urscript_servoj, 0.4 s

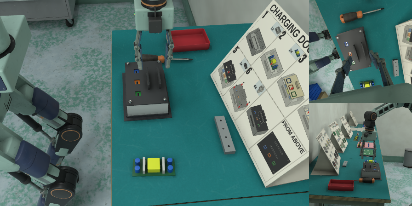R joints 56 55 75 109 -59 68 -49, 491 -37 134, 0 -1 -100, 100 0 0, 65. Torso joints 355. Base. Camera 435 -707 687, 6 67 -74, 100 -8 0
servoj([0.9838, 0.9520, 1.3126, 1.8960, -1.0272, 1.1828, -0.8538])
rq_move(135)
set_torso([0.355])
set_base([0.000, 0.000, 0.0000])

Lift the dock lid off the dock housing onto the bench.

servoj([0.9728, 0.9666, 1.2851, 1.9084, -1.0516, 1.1568, -0.8487])
set_base([0.000, 0.000, -0.0001])
